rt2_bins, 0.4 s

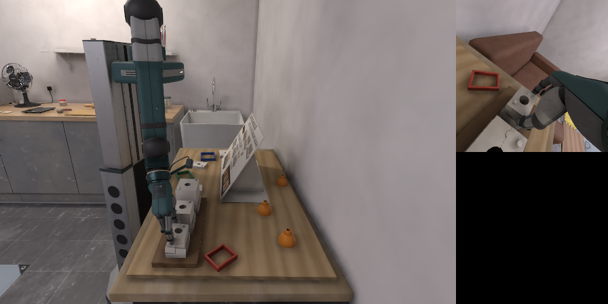R 364 -468 90, 17 5 -98, 30 -95 0, 35, tips 16 12 124, 15 79 125, 6 45 63. Base. Camera 626 -952 528, -21 91 -36, 97 24 2

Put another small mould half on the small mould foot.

0 128 128 124 127 126 127 202 128 128 128 128 128 128 128 128 128 128 128 128
